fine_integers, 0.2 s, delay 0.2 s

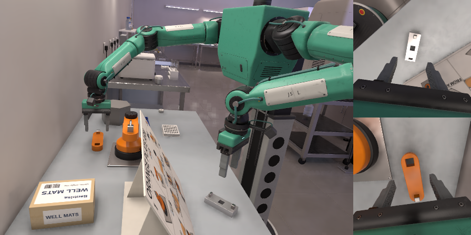R 705 -52 86, 0 1 -100, 100 -5 0, 71. L 336 413 141, 0 0 -100, 83 56 0, 61. Base. Camera 704 977 515, -30 -89 -34, -95 29 9
70482,-5192,8619,-22769,-21582,-43,7142,33565,41320,14120,-14711,-27758,71,6065,0,0,0

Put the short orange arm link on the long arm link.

70354,-5308,4853,-22734,-21744,1,6564,33591,41317,14111,-14716,-27767,53,6065,15,-1,-1
